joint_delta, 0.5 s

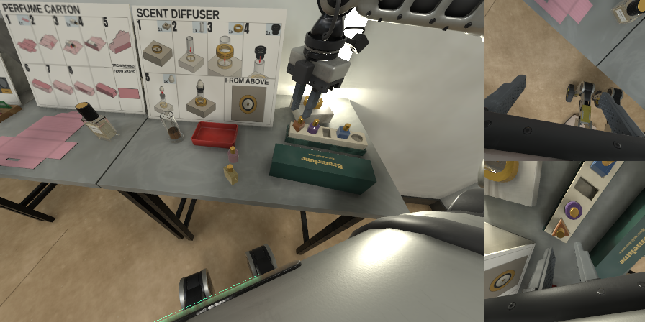R joints 121 64 -111 113 -75 92 -55, 394 -288 109, 1 0 -100, -98 -19 -1, 30. L joints -26 132 37 82 126 -98 17, 432 367 255, 0 0 -100, 0 -100 0, 110. Torso joints 239. Base. Head -20 52. Camera 111 -26 345, 58 -21 -78, -34 -94 0

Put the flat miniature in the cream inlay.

R499388520570545455651503 B500500500 E501500
